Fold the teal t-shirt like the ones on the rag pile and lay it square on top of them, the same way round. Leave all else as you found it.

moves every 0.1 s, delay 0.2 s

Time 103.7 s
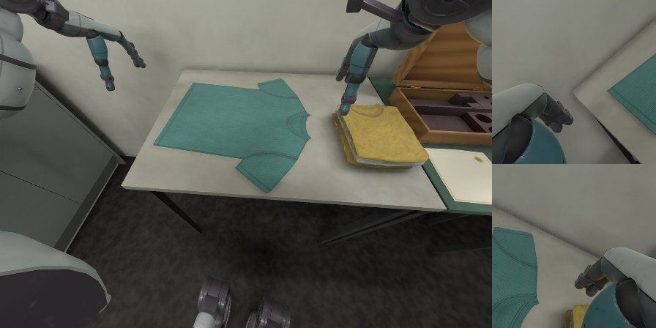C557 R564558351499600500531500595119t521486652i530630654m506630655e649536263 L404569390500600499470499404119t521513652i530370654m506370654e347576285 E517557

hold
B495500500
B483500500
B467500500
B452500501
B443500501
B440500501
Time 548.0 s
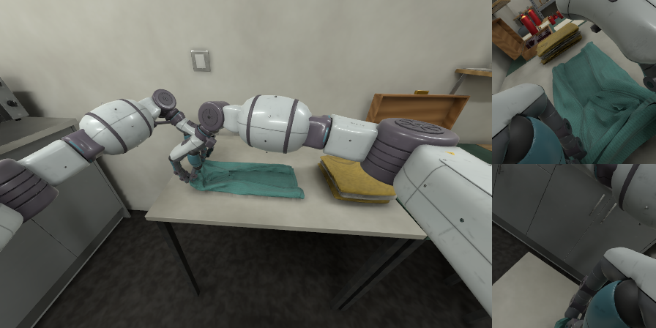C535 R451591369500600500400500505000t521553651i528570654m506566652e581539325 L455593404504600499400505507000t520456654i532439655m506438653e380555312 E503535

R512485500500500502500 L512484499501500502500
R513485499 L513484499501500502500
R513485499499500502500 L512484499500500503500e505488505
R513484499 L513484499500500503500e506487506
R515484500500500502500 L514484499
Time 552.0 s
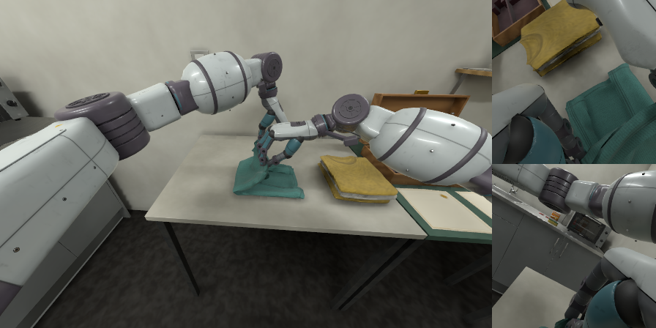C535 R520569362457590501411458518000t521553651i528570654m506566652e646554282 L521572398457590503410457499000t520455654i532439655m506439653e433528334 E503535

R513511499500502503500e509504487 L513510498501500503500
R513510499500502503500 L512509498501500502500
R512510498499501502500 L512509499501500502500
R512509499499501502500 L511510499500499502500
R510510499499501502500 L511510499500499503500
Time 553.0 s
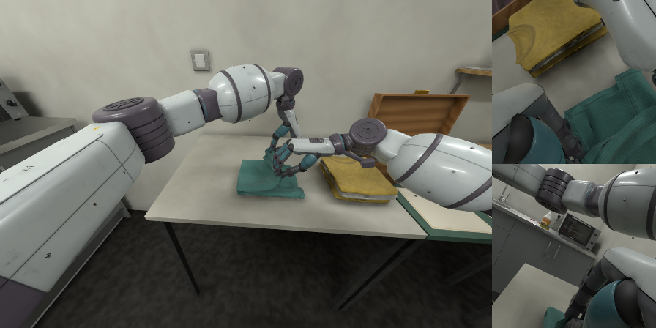C535 R532579361449586501416450523000t521553651i528570654m506566652e652560270 L532581397449586503414449496000t520455654i532439655m506439653e446531334 E503535

R504505499500500501500 L504505500
hold
hold
R500499500
hold
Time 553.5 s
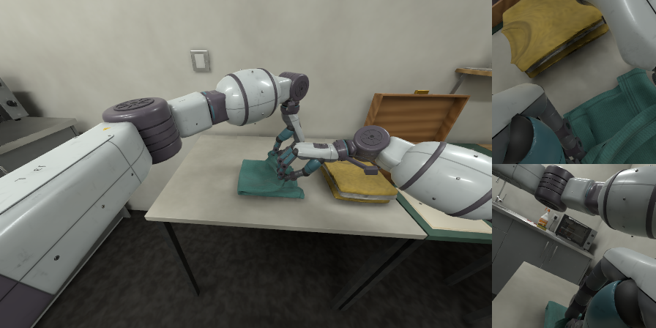C535 R535583360447585502418448524000t521553651i528570654m506566653e654562267 L535584396447585503415447496000t520455654i532439655m506439653e450531334 E503535

R502501500 L502501500
R503504500 L504504500500500502500
R505506500500500501500 L505507499500499503500
R507508500500500502500 L507508499500499503500
R508509499 L508508499500500503500
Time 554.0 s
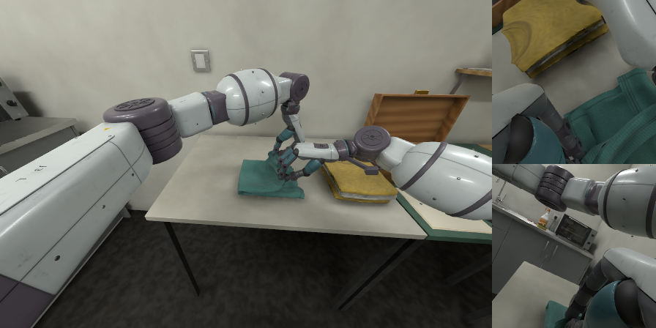C535 R535583360447585502418448524000t521553651i528570654m506566653e654563267 L535584397446584503416446496000t520455654i532439655m506439653e451531334 E503535

R508510499499500502500 L508509499501500504500
R508509499 L508509499501500504500
R508510499500501502500 L509510499500500504500
R508510500e503502493 L509510499500500504500
R508510500500500501500e503502494 L509510499500500504500
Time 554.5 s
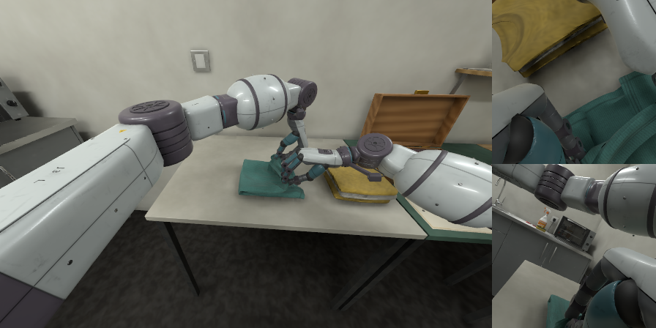C535 R539588360445583502420446525000t521553651i528570654m506566653e655566264 L538589396441581503419441495000t520455654i532439655m506439653e457532334 E503535

R508509499500500501500e502503495 L508509500501500504500
R507509499500500502500e502504494 L508509499501500504500
R507508500 L507508499500500503500
R506508500 L506507499500500503500
R505506500500500501500 L504505500
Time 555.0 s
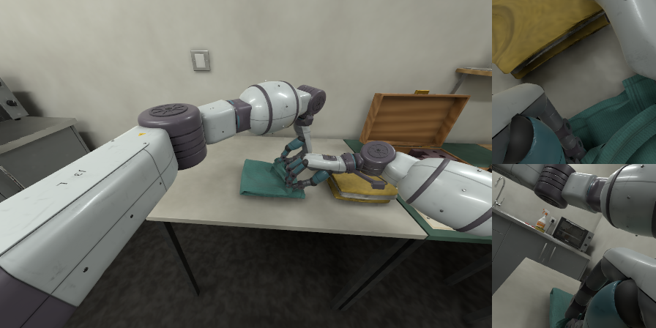C535 R543592360442582503421444525000t521553651i528570654m506566653e656567261 L542593395435576503424436494000t520455654i532439655m506439653e466533333 E503535

L503502500
hold
hold
hold
Rt504522490 Lt505466486i497521490
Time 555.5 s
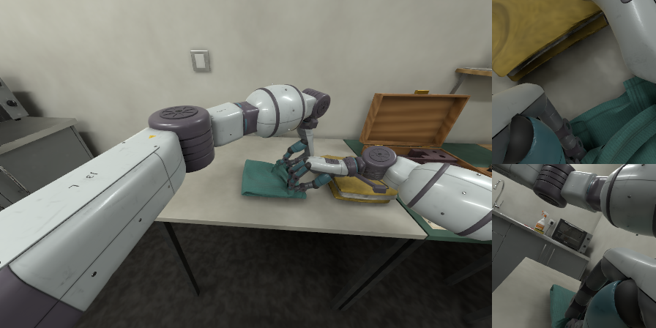C535 R545594360441581503422442525000t521553651i528570654m506566653e656568259 L544595395433575503425434494000t520455654i532439655m506439653e470534332 E503535

R500499500t503513495i501487495m500499499 L500499500t504476490i497512494m500500498
R500498500t501495500i502502499m500509501 Lt502496497i499493500m500488501
Rt500482502i502512500m500516502 L500498500t502511500i500482501m500480502
R500498500t500479502i501514500m500517502 L500498500t502515501i501480500m500480502
R500498500t500482502m500510501 L500498500t502517501i500481499
R500498500t500493501i500505500 L500498500t500507500i500492499m500495500
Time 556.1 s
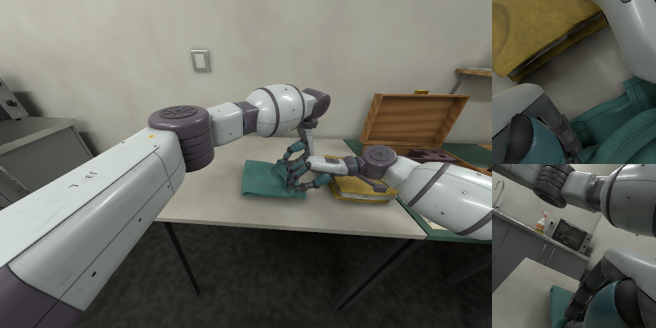C535 R545594360441581503422442525005t522548651i530572654m506574653e656568260 L544595395434575503425434494004t520454652i530431655m506428654e469534332 E503535

R500498500i500500501 L500498500t500501500i500499500
Ri500499500 Lm500501500
Rt500501500
Lt500499500
hold
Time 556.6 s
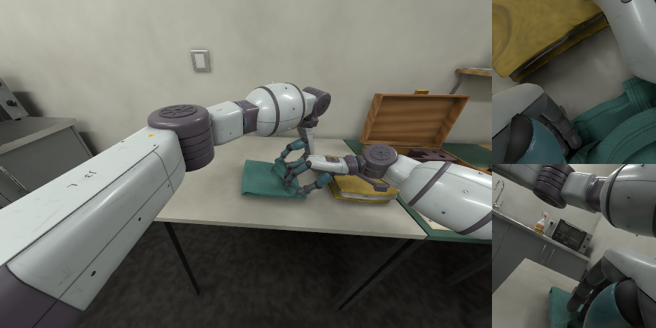C535 R545593360441581503422442525031t521532653i530584655m506583654e656568260 L544594395434575503425434494032t521468653i530416655m506416655e469534332 E503535

hold
R501500500499501499500 L501500500
R502500500499501498500 L503499500499501499500
R503499499499502497500 L505499500499501498500
R503499499499502497500 L506499500499501497500
R504498500498502497500 L506499500500500497500
R504498500498503497500 L506499500500501497500
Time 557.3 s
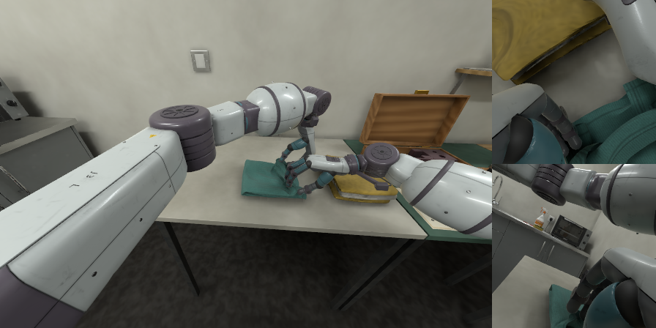C535 R546593360444583503421445527030t521533653i530583654m506583654e657567259 L546594395435576503424435496031t521468653i530417655m506417655e470534332 E503535

R505498500498503497500 L506499500499501497500
R505498499498503497500 L507499500499501497500
R505497499498503497500 L507498500499501497500
R504496499498503496500 L507498500499501496500
R504495500498505494500 L506497500499502494500e495499501
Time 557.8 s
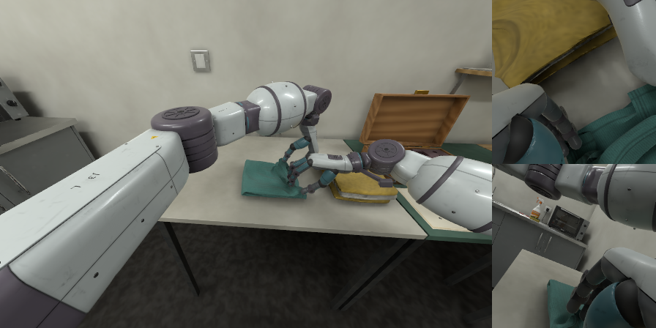C535 R548592359448585502420450533030t521533653i530583654m506583654e658563258 L549593395439579503421439497031t521468653i530417655m506417655e471534332 E503535

R504494499497508492500 L505496500498502491500e489500502
R504493499496509491500 L504493500498502490500
R504491499496509491500 L504492499498503489500
R503490499496508491500 L504491500499503490500
R503490499497508492500 L504491500498502490500
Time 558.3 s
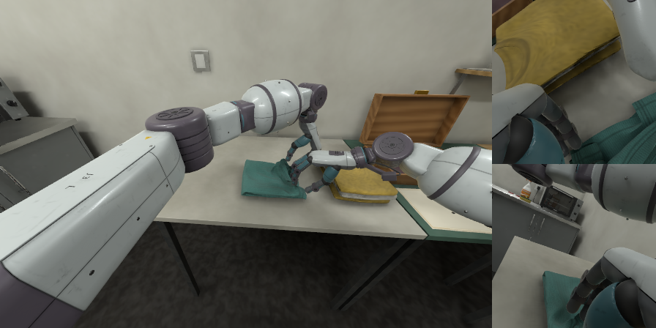C535 R551590359459591502419462545030t521533653i530583654m506584654e661556257 L553591395450586502414450502031t521468653i530417655m506417655e468535333 E503535

R503490499497508492500 L505490500498502491500
R503490499497508492500e502483501 L503491500499502492500
R502489499497506493500 L503492500499502493500
R502491499498505494500 L502492500499501493500
R501496499498503497500
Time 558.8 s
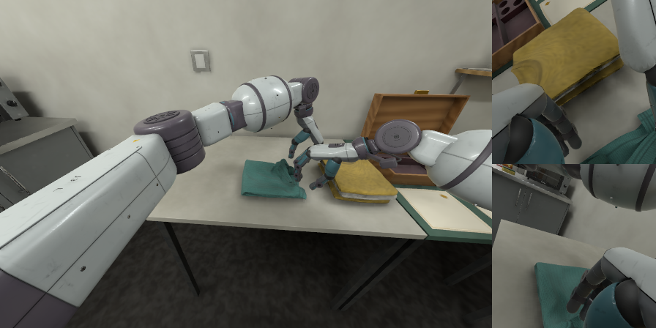C535 R552585359472596502422476558030t521533653i530583654m506584654e661548257 L555587395464593502407464507031t521468653i530417655m506417655e462537334 E503535

R501498500
R500500500500500500500
hold
R500500500
R500499500500502499500t500496500i500504500m500504500 L499498500500501499500t500503500i500497500m500497500
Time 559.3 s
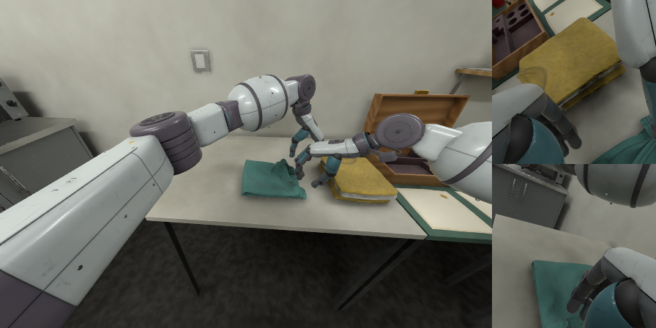C535 R553583358476597501423481561030t521533653i530583654m506584654e661546258 L556585395469595502405469508031t521468653i530417655m506417655e460538334 E503535

R500499499499506498500t500492500i500508500m500508500 L497495501500501498500t500507500i500494500m500493500
R499498498499509497500t500489500i500511500m500510500 L495492501499501496500t500510500i500490500m500490500
R498497498499510497500t500489500i500511500m500511500 L494491501499501496500t500511500i500489500m500489500
R497496498499510497500t500492500i500508500m500508500 L493492501500502495500t500509500i500491500m500491500
R498497498498511496500 L492492502500502495500
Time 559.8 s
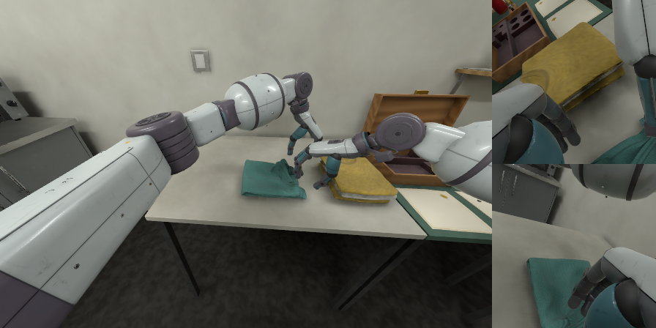C535 R553582358479598501428483568048t521524653i530592654m506592654e662545258 L555583395472596501404472509046t521475653i530409655m506409655e458538334 E503535

R498498498498512496500 L491492502499502495500
R498497498498512496500 L491492501499502495500
R498498498498513495500e498492506 L490493501499502495500
R498498498498513495500 L489494502499501495500e484501500
R498498498498513495500 L489495502499501495500
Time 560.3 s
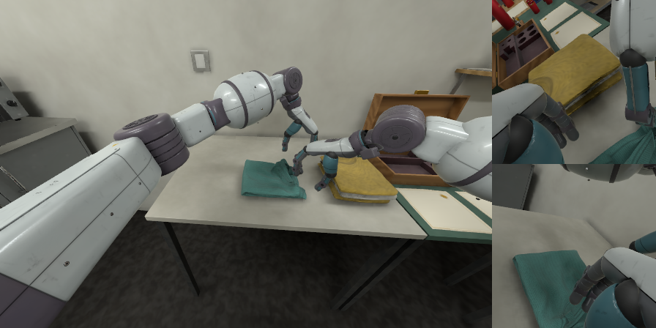C535 R552581357485599502443490581060t521518653i530598654m506598654e661542259 L551579396481598502403481513060t521482653i530402655m506402655e451539334 E503535

R498498498498514495500 L488496502499502494500
R497499498499515496500 L488499501499502495500
R498500499499516497500 L485500502500502496500
R498500499499516497500 L483501502500502497500
R498500499499517497500 L481501501500502497500
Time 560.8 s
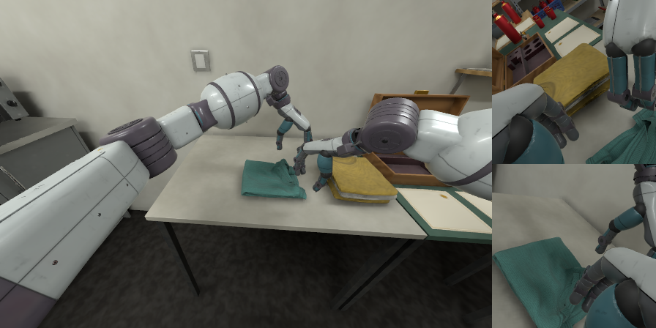C535 R552580356493600501465496593060t521518653i530598654m506598654e660539263 L546577397489599501402490515060t521482653i530402655m506402655e443542334 E503535

R497500498499517498500e491495515 L479502501499502497500
R497500498499518498500 L477503500499502497500
R497500499499518497500 L477504500
R496500499499518497500 L477504500500501498500e477505496
R496500499499518497500 L478505499499502497500e478505496
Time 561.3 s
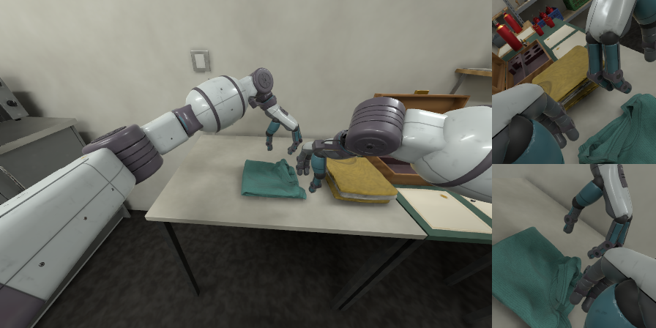C535 R551580355496600501495499600060t521518653i530598654m506598654e656538269 L536578397495600501402495519060t521482653i530402655m506402655e434546333 E503535

R497500499499519497500 L478505499499502497500
R497500500499518497500 L482506499499502497500
R497500500500518498500e484496521 L486506499
R497501500500517498500 L489509499500501499500
R497501500499516499500 L490511498
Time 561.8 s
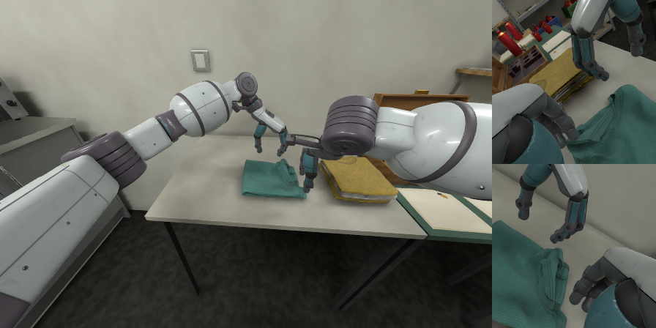C535 R550580355499600500524500597060t521518653i530598654m506598654e649537280 L526580397499600500402499522060t521482653i530402655m506402655e423549331 E503535

R496502500499516499500 L490514498
R496502500499516499500 L491515499
R496503500499516499500e484494518 L492516499
R497503500499516499500e485486516 L493516498
R497502500500515499500e486480514 L495513498
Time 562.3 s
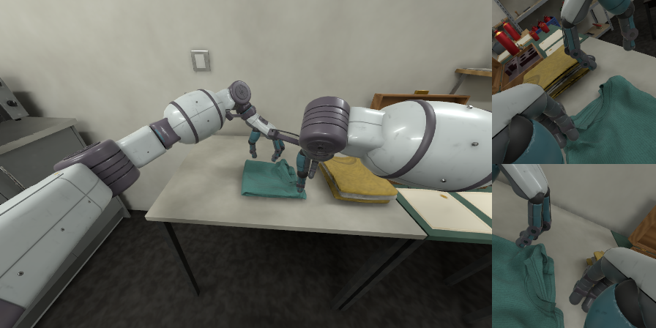C535 R548581355500600500551500586060t521518653i530598654m506598654e642538289 L521586396500600500403500522060t521482653i530402655m506402655e418553330 E503535

R497501500500513500500e488479511 L498508499
R498501501500511500500e490482509 L501507499
R499501501500508500500e491486507 L505505500
R499501502499507499500e493486506 L509505500
R500502502499506499500e494489505 L513504499
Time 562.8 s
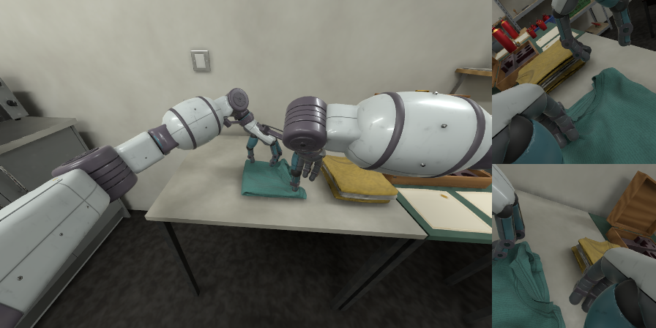C535 R546581355500600500572500570060t521518653i530598654m506598654e636529295 L519592395500600500403500522060t521482653i530402655m506402655e416556329 E503535

R499501502500506500500e495490504 L515503498
R499502501500505500500e494490504 L516503498
R499500502500505500500e493488504 L515501499
R500502501500505500500e494488503 L515502499
R500501501500505500500e494489503 L513501499
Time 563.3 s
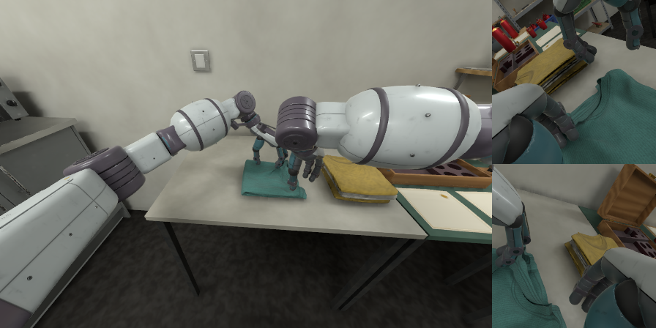C535 R546582356500600500579500562060t521518653i530598654m506598654e632523298 L526594395500600500403500522060t521482653i530402655m506402655e421557330 E503535

R500502501e495489502 L512501499
R499500502500502500500e497489501 L512500499
R499501501e496490501 L512501499
R500501500500501500500e497491501 L511500499
R500501501e496488500 L510500500
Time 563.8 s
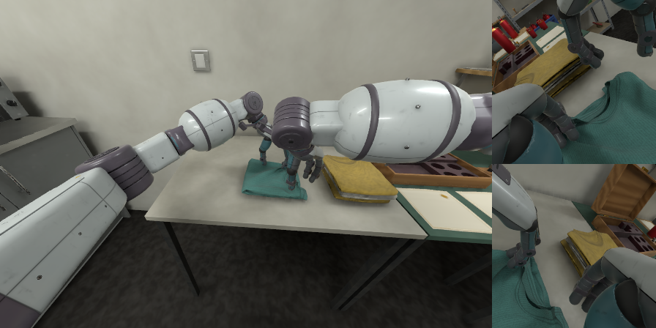C535 R546583357500600500582500557060t521518653i530598654m506598654e630517299 L533595394500600500403500523060t521482653i530402655m506402655e426557331 E503535

R500501501500501500500e496487500 L510501500
R499500501500501500500e496487500 L510501500
R500500501e496489500 L510500500
R500501501500501500500e497490500 L509500499
Re498489499 L509500499
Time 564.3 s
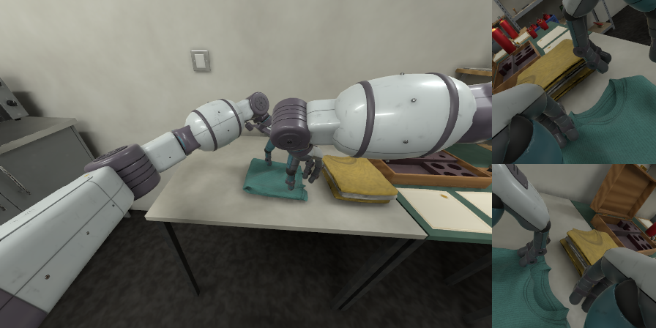C535 R546583357500600500583500556060t521518653i530598654m506598654e628512299 L538595394500600500403500522060t521482653i530402655m506402655e430557331 E503535

R499500500500501500500e496489500 L509500499
R500500500e496491500 L509501500
R500500501500501500500 L508499501
L507500500
R500501501500501500500 L507500499
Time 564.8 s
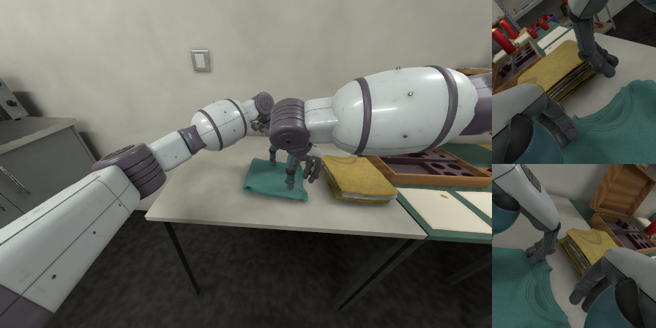C535 R545584357500600500584500554060t521518653i530598654m506598654e626507299 L542595394500600500403500522060t521482653i530402655m506402655e434556332 E503535

L505500500
L503500500
hold
hold
hold
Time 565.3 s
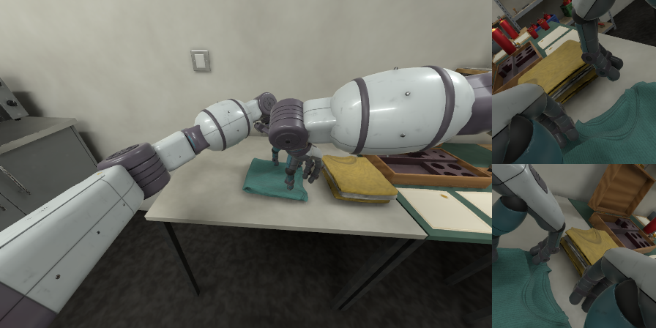C535 R545584358500600500585500553060t521518653i530598654m506598654e626506299 L545595394500600500403500522060t521482653i530402655m506402655e436556332 E503535

R499502501501502501500t500497500i500503500m500502500 L500500500499501500500t500502500i500498500m500498500
R497504503502504501500m500503500 L500499501498502500500t500503500i500497500m500497500
R496506504503506502500t500497500 L500499501498502501500
R495507504503506502500 L500499502498502501500
R495507504504507502500 L500499501498503501500
R495508504504508502500 L500499501497503501500
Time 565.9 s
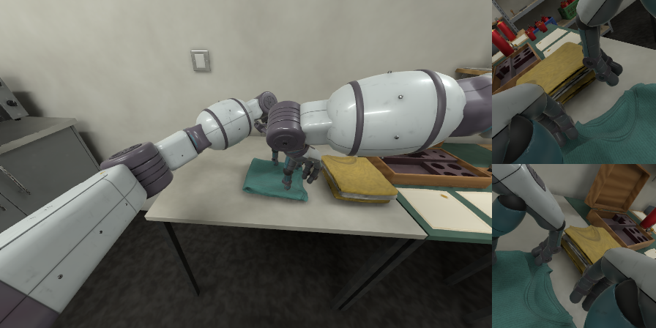C535 R544586359498600503588500548065t521515653i530601654m506601654e625508300 L545595394499600498403500525065t521485653i530400655m506399655e438556332 E503535

R496509504504508502500 L500500501497503501500
R497509503503507502500 L500501502497504501500
R498509503503506501500e494503505 L500501502498503501500
R498509502503505501500 L501501501498503501500
R498509502502504500500 L500502501498503501500
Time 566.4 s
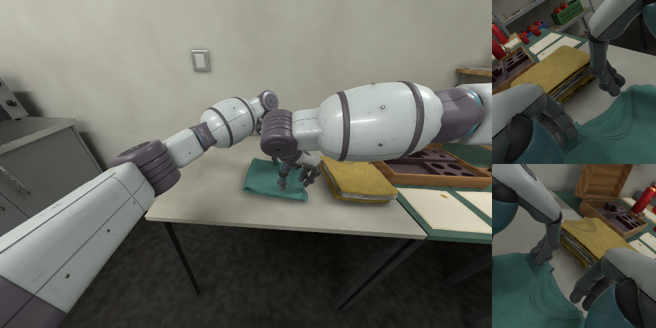C535 R542590361496599509593501537066t521515653i530601654m506601654e622511303 L545594395498600493405500531066t521485653i530399655m506399655e443555333 E503535

R498510501501503500500 L500503501
R499509502501503501500 L500503502499502500500
R500508501 L501502501499502500500
R500504501501501500500
hold
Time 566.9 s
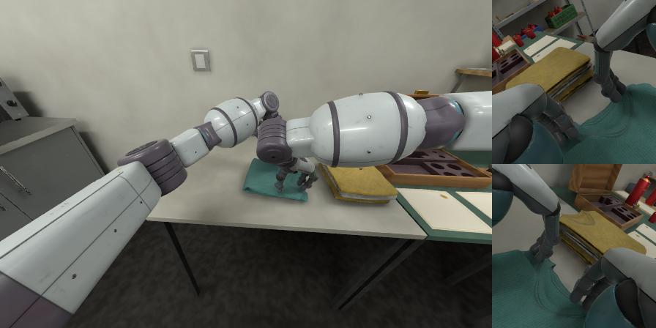C535 R541595362495599513595501531066t521515653i530601654m506601654e620514305 L545596395497600491406501535066t521485653i530399655m506399655e447554333 E503535

L499500500
hold
hold
hold
R500502500 L499502500
R499503500 L499504500
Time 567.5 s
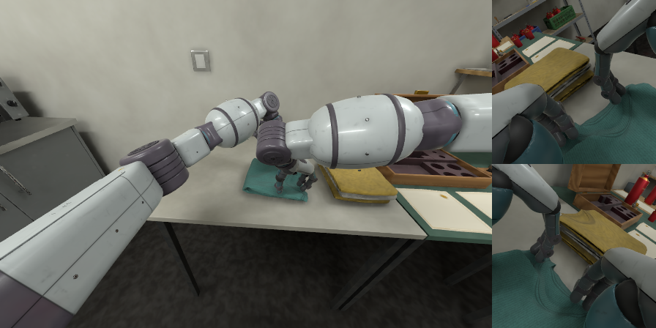C535 R541596362496599513595500530066t521515653i530601654m506601654e620515306 L545596395497599490406500535066t521485653i530399655m506399655e448554333 E503535

R499505501500501500500 L498506500
R499505501 L498507500
R499506501 L498506501500500501500
R499505500 L499505501
R499503500
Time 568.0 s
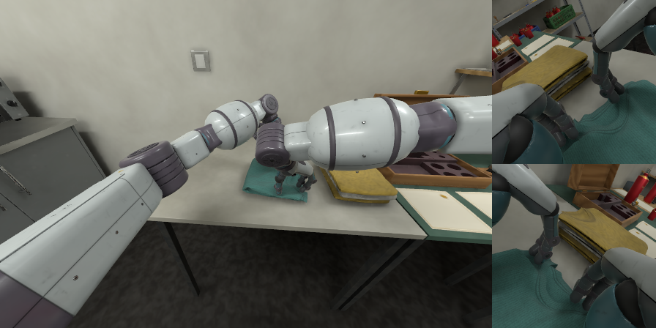C535 R541597363496599513596500529066t521515653i530601654m506601654e619516306 L544598395497599490406500535066t521485653i530399655m506399655e448556333 E503535

L499502500
hold
hold
Lt500501500
Rt501499500
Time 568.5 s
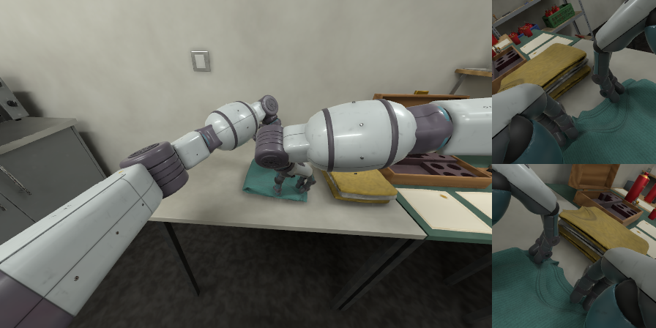C535 R541598363496599513596500529066t521515653i530601654m506601654e619517307 L544599395496599490406500535066t521485653i530399655m506399655e448556333 E503535

L500501500
R500502501 L500502500
R500503501 L500504500
R500504501
R500504501 L500504500t501501500
R500504501m501500500 Lt501502499
R500504501 L499504500m499500500
R500504501t500501500m501501501 L499504500
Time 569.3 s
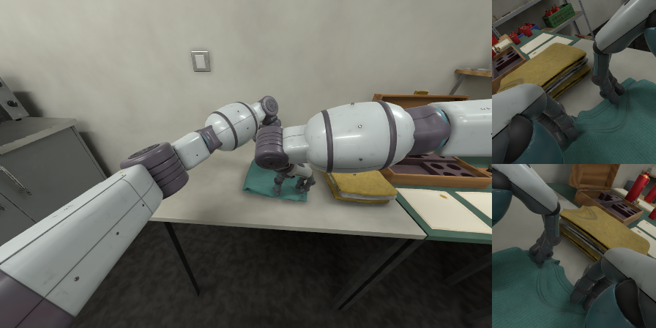C535 R541599363496599513596500529066t522514653i530601654m506601654e619517307 L544600395496599491406500535066t521485653i530399655m506399654e448556333 E503535

Rm500501501 L500505500i499499499
hold
hold
R500504501m500502501 Lt501500501m501499501
hold
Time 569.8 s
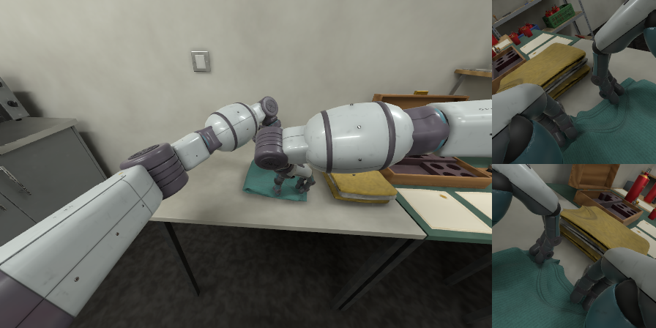C535 R541599363496599513596500529066t522514653i530601654m506601654e619518308 L544600395496599491406500535067t521486652i529399654m505399654e448557333 E503535

Li501500501
hold
Rt499501500m499502501
hold
Rt499502500i500499500m499501501 Lt500499500
Rt500505500i500496500m500497500 Lt500496500i500504500m500504500
Ri500495500m500495500 L499505500t500495500i500505500m500505500
R500505501t500505500i500495500 Lt500495500i500505500
Rt500504500i500496500m500496500 L500506501t500495500i500505500m500505500
Rt500504500i500496500m500496500 L500506501i500505500m500504500
R500505500t500504500i500496500m500496501 Lt500496500i500506500m500504500
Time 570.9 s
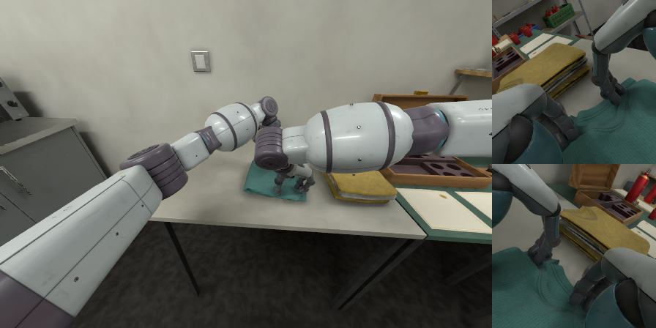C535 R541600363496599514596499529059t521518653i530596654m506598654e619518308 L544600395496599491406500535060t521483653i530403655m506402654e447557333 E503535

Rt500504500i500496500m500496501 Lt500496500i500506500m500504501
Rt500504500i500496500m500496501 Lt500495500i500506500m500504501
Rt500504500i500496500m500496500 Li500506500m500504501
R500506501t500505500i500496500m500496500 Lt500495500i500506500m500505500
Ri500496500m500496500 Lt500495500i500507500m500505500
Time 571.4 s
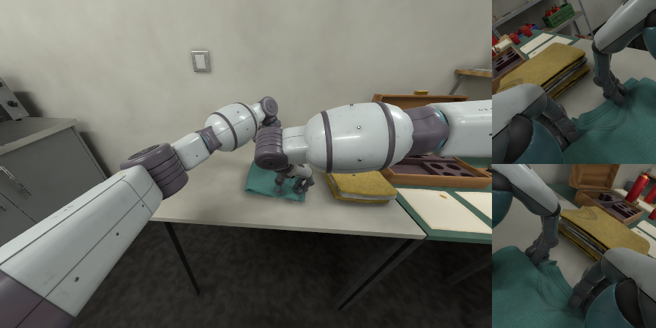C535 R541600363496599514596500529051t522521653i530591654m506594654e619518308 L544600395496599491406500535053t521481653i530409655m506407654e448557333 E503535

Rt500505500i500496500m500496501 Lt500494500i500507500m500505500
Rt500505500i500496500 Li500507499m500504500
Rt499505500i500496500m500497501 Lt500493499i500508499m500504500
Rt499505500i500496501m500496501 L500507501499500500500i500507499m500504500
Rt499506500i500496501 L500506501t500493500m500504501
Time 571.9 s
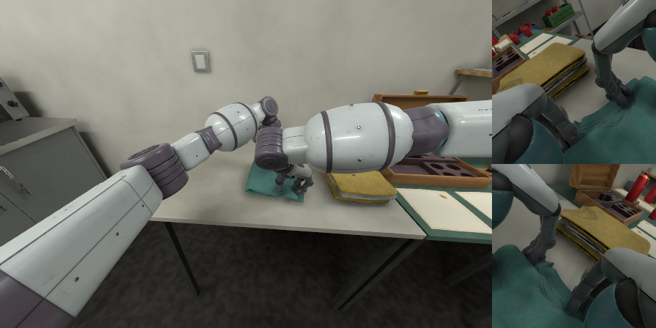C535 R541600364496599514596500529041t522526653i530584654m506589654e619518308 L544600395496599491406500535041t521477654i530418655m506414654e448557333 E503535

Rt500506500i500495500m500496501 Lt500499500i500506500
Rt500506499i500493499m500496500 Lm500504501
R499505500t500506499i500493499m500495500 Li500506500m500505500
Rt500506500i500494500m500501501 Li499507500m500505500
R500506500i500495500m500502500 L499507501i499507499m500505500
